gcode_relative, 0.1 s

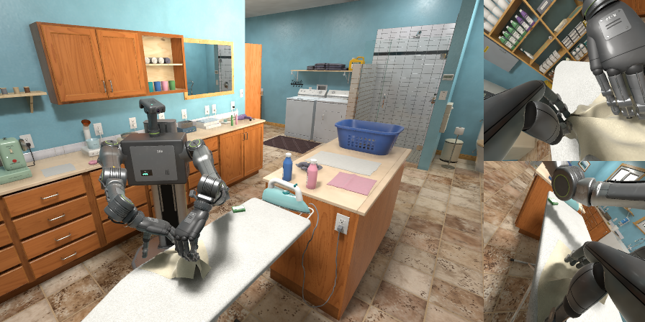R 755 171 928, 11 7 -99, -34 94 3, 114, tips 18 -11 147, 25 123 149, 5 125 149, -15 125 145, -34 123 122. L 864 300 990, 11 9 -99, -71 71 -1, 1, tips 19 -46 146, 25 -69 148, 4 -61 149, -15 -60 145, -32 -63 130. Camera 1574 435 1611, -93 6 -36, 7 100 -1

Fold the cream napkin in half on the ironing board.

T1 G91 G1 X-5.5 Y5.4 Z-0.8 A0.0 B0.0 C0.0 S114.1
T2 G91 G1 X0.1 Y-0.1 Z0.0 A0.0 B0.0 C0.0 S0.0
